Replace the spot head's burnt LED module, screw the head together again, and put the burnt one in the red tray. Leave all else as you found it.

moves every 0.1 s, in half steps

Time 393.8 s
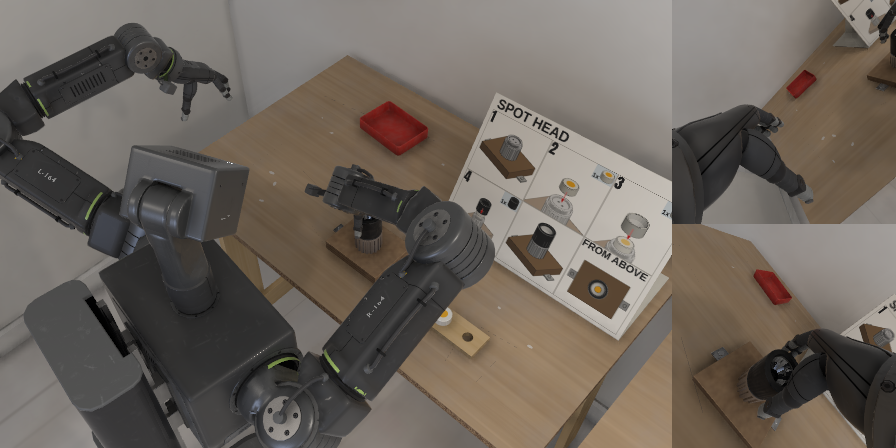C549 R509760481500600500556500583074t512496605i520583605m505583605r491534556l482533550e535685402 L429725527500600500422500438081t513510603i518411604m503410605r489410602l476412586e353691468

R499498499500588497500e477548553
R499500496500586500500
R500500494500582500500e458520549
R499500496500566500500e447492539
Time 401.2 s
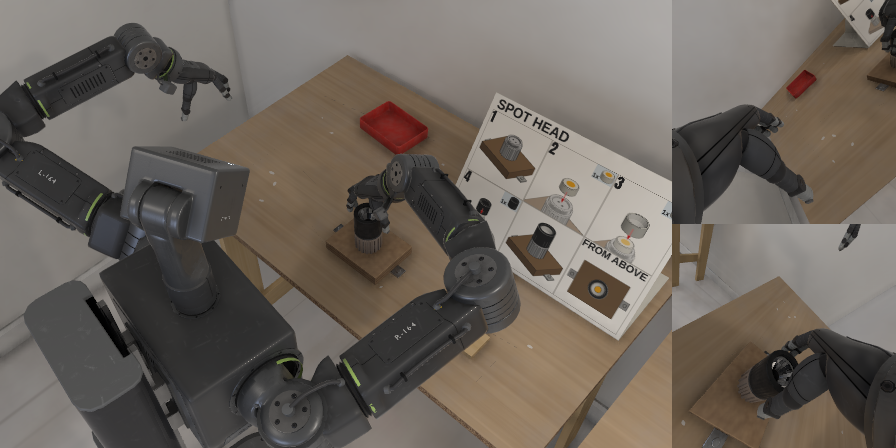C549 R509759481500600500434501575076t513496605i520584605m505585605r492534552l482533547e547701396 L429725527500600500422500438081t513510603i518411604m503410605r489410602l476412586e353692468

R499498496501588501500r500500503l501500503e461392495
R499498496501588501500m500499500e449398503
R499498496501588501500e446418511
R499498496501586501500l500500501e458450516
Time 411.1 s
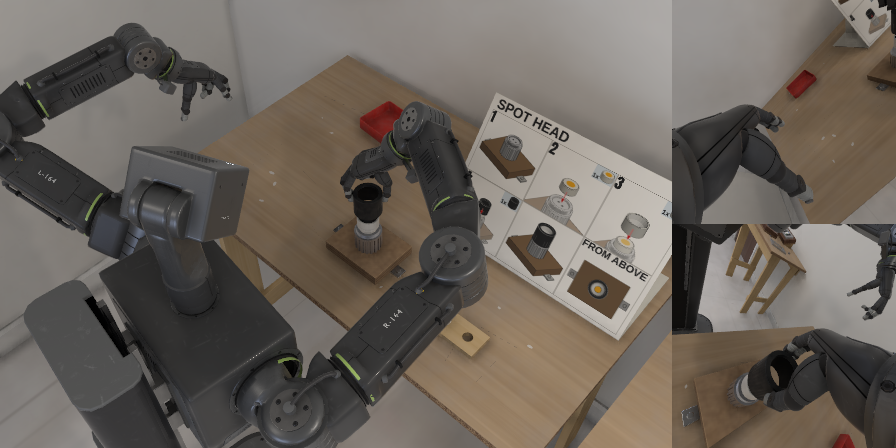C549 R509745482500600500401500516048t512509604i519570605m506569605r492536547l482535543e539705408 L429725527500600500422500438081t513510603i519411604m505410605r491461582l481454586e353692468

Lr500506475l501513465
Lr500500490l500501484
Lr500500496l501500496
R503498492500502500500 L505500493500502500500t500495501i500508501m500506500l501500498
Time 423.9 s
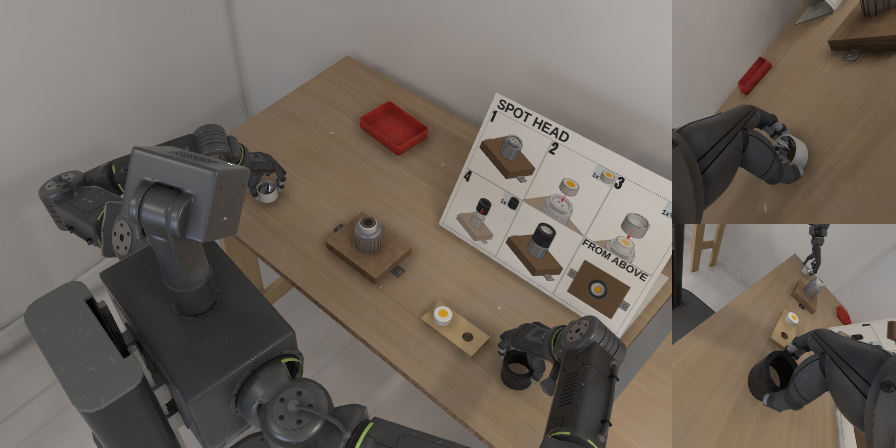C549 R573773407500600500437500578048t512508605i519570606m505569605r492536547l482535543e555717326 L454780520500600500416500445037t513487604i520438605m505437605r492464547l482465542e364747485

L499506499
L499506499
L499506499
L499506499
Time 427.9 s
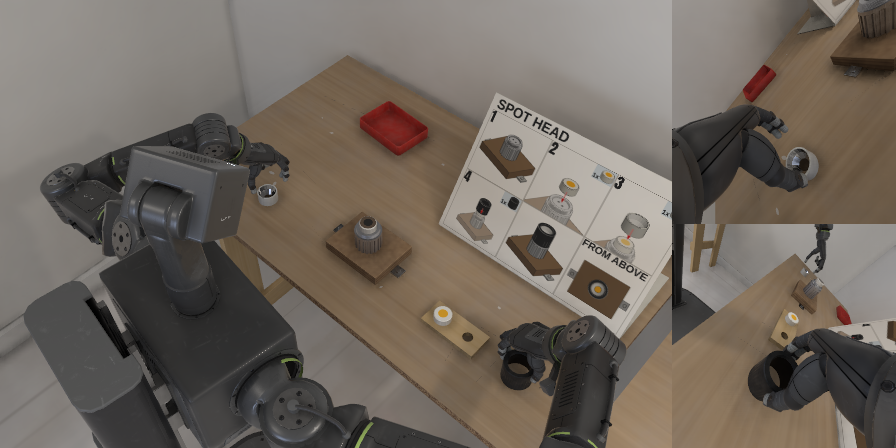C549 R572773407500600500437500578048t512508605i519570606m505569605r492536547l482535543e555717326 L457771518500600500415500447060t513497605i520425606m505425605r492466556l482467550e365745488

L556438455500518500500
L567442449500522500500
Rt500523496i500490499m501489498 L574446445499522499500
L575450443499522499500
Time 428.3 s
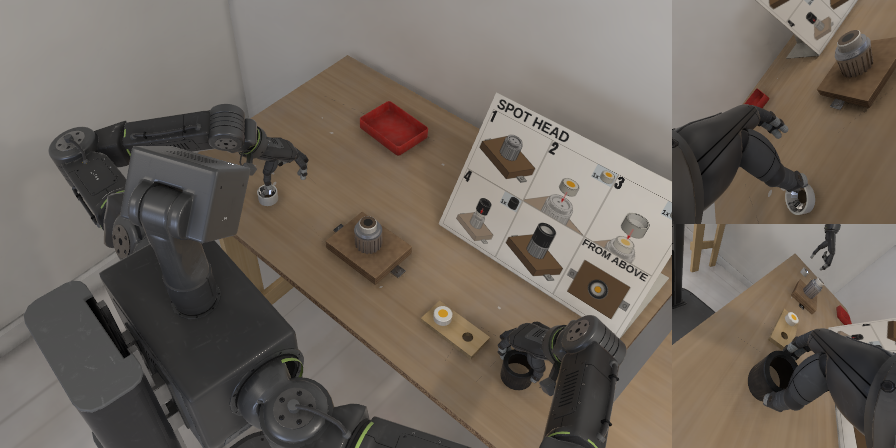C549 R573773407500600500437500578048t511508605i519570606m506569605r492536547l482535543e555717326 L468761510500600501410500457060t513497605i520425606m505425605r492466556l482467550e371731498

L577456442499524499500
L578464441499526499500e577346538
L583476440499528499500
Rt503522497 L587486438499530499500
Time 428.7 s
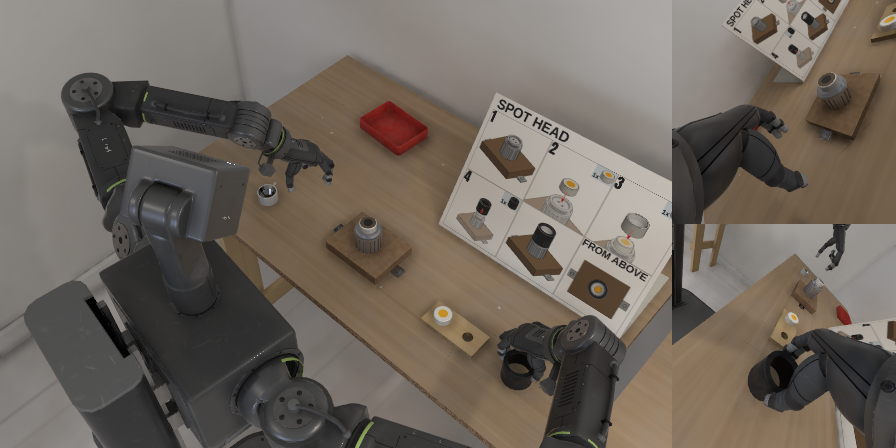C549 R573773407500600500437500578048t510509604i520570606m506569605r492536547l482535543e555717326 L481756501499600501404500470060t513497605i520425606m505425605r492466556l482467550e383705505

L590492439499532499500
L590492439499532499500
L590494439497532497500
L588496440497532497500e612456502
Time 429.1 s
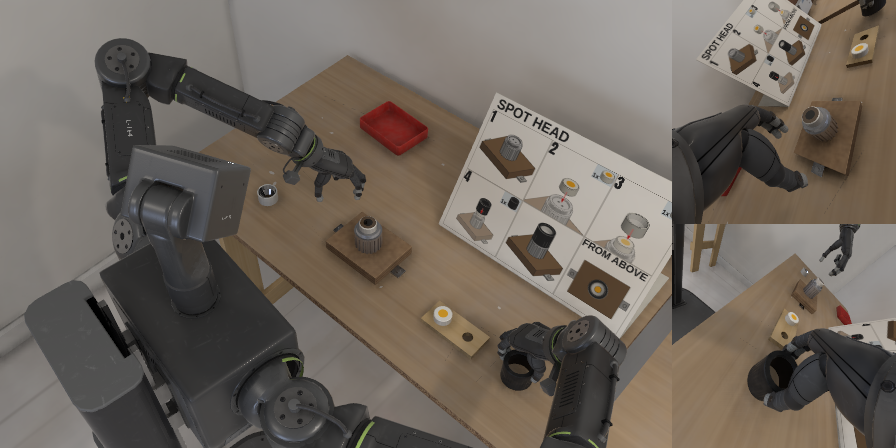C549 R573773407500600500437500578048t511508605i520570606m506569605r492536547l482535543e555717326 L494755492499600501401499486060t513497605i520425606m505425605r492466556l482467550e402688507

L580504442497528497500
L568510450499522499500
Rt503522496i498490499m499488498 L552514462500516497500
L534514472500512497500
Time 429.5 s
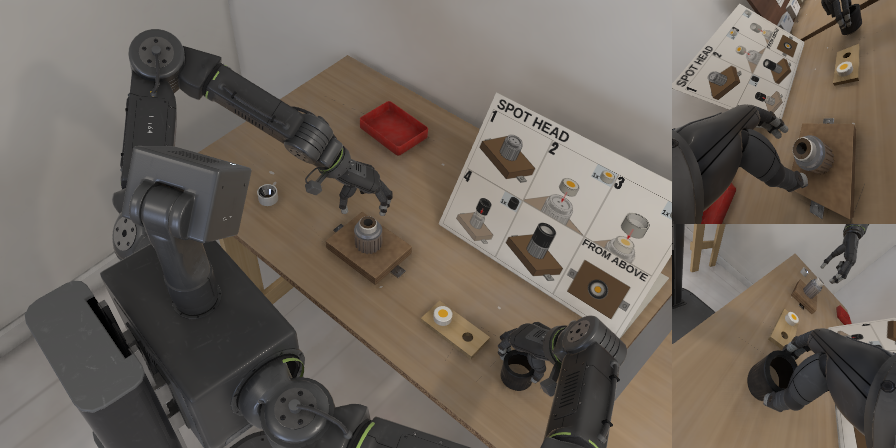C549 R573773407500600500437500578048t512508604i520570606m506569605r492536547l482535543e555717326 L507756483499600500400499500060t513497605i520425606m505425605r492466556l482467550e418684507

L518510484
hold
L500502497499500499500
hold
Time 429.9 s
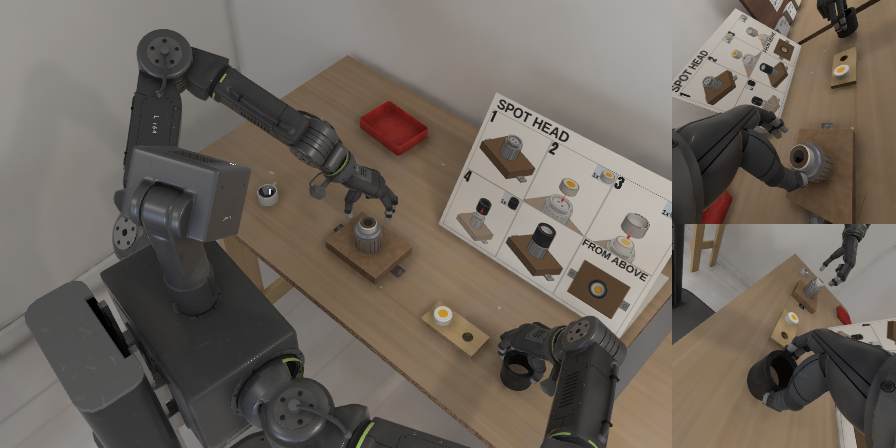C549 R573773407500600500437500578048t513509604i519570606m505569606r492536547l482535543e555717326 L509757482500600500400500502060t513497605i520425606m505425605r492466556l482467550e421684507

hold
hold
L499502501t500498500
L499506501t500495500i500502500m500503500r500500499l501500499
L497512503t500498500i500501500m500502500l501500500
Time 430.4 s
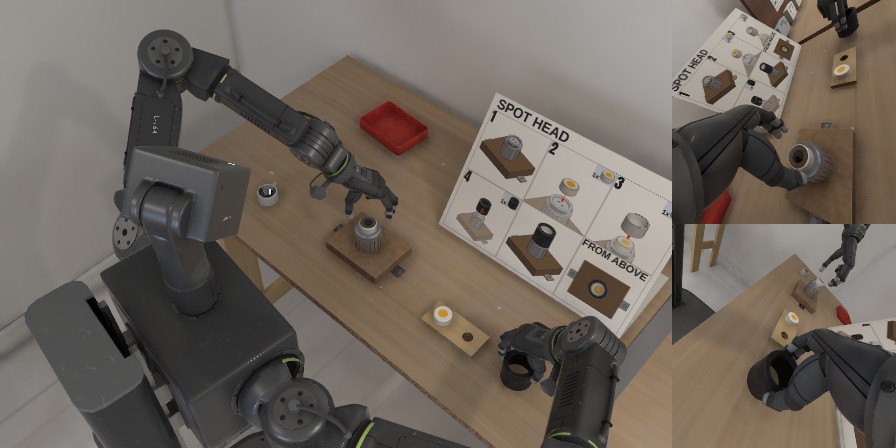C549 R573773407500600500437500578048t513509604i519570606m505569606r492536547l482535543e555717326 L509758482500600500400500502057t513495605i520425606m505426605r492466555l482467550e421684507

L496518501t500498500
L496522501t500494500i500503500m500504500r500500499l500500499
L497524500t500499500i500499500m500501500r500500501l499500500
L497522500t500495500i500502500m500503500r499500500l500500499
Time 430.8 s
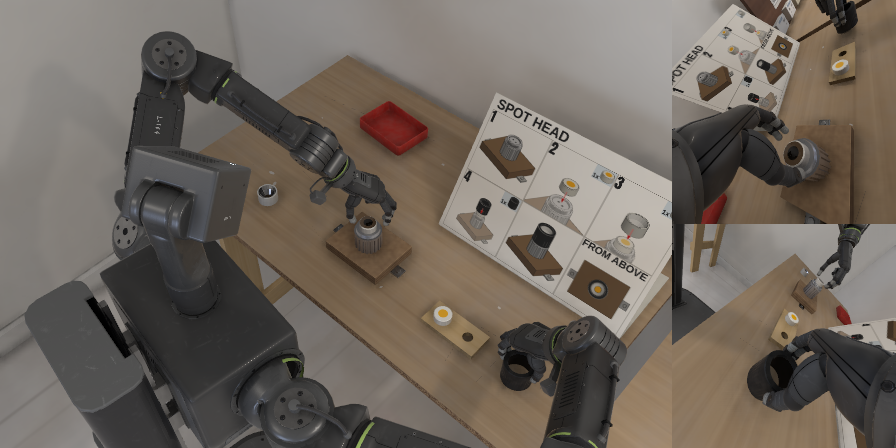C549 R573773407500600500437500578048t513509604i519570606m505569606r492536547l482535543e555717326 L509762482500600500400500502051t513491605i520427606m505429605r492466555l482467550e422686507

L497520500t500502500m500499500r500500501l500500501
L497516500
L497512500m500499500
hold
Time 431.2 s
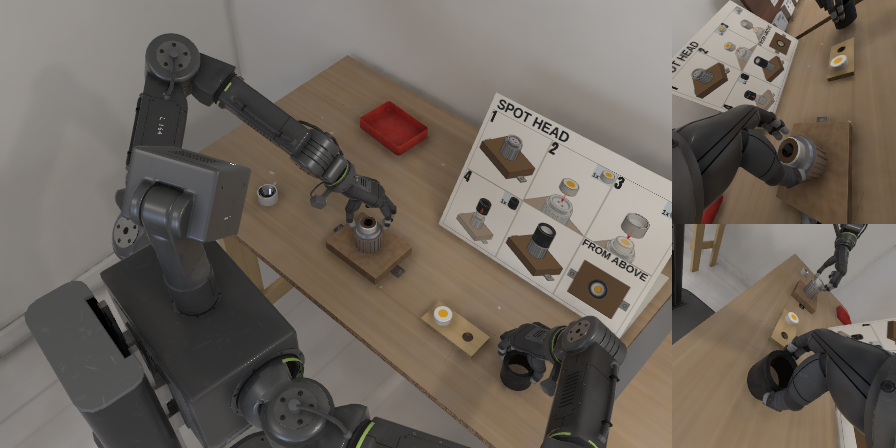C549 R573773407500600500437500578048t513509604i519570606m505569606r492536547l482535543e555717326 L509765482500600500400500502052t513493605i520428606m505428605r492466556l482467550e423687508

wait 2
Lt500498500i500502500m500503500
Rt500522497m500488497 Lt500495500i500504500m500505500
Li500504500m500505500
Lt500496500i500505500m500505500
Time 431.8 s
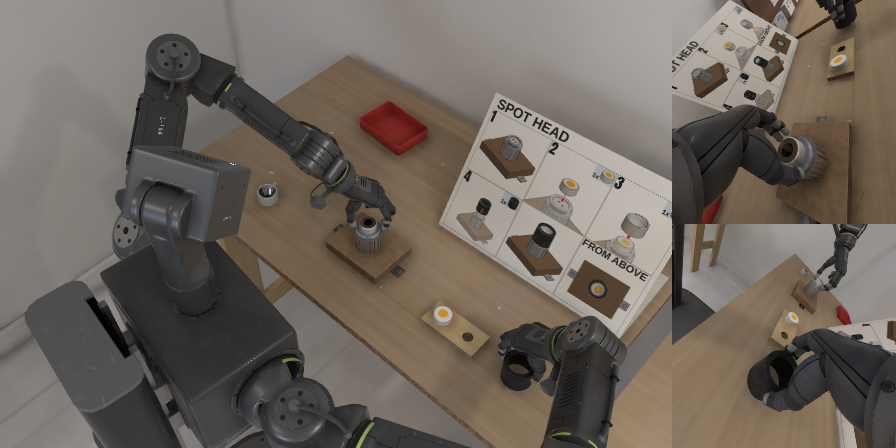C549 R573773407500600500437500578048t512508604i519570605m505569605r492536547l482535543e555717326 L509765482500600500400500502045t513489605i520431606m505432606r492466556l482467550e423687508

Lt500496500i500505500m500505500
Lt500496500i500505500m500505500
Lt500496500i500505500m500506500
Lt500496500i500506500m500506500
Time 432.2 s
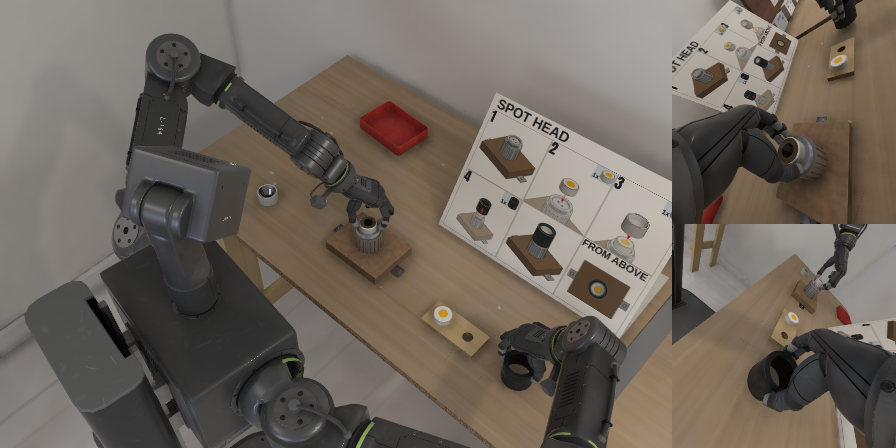C549 R573773407500600500437500578048t512508604i519570605m505569605r492536547l482535543e555717326 L509765482500600500400500502036t513486605i520437606m505437606r492466556l482467550e423687508

Lt500496500i500506500
Lt499500500i500506500m500501499
Lt500498500i500502500m500503499
Lt501488497i499506498m500507497r500500499l500500499
Lt502478494i499511497m500512496r500500497l500500498
Lt502472491i498515495m499515494l501500498
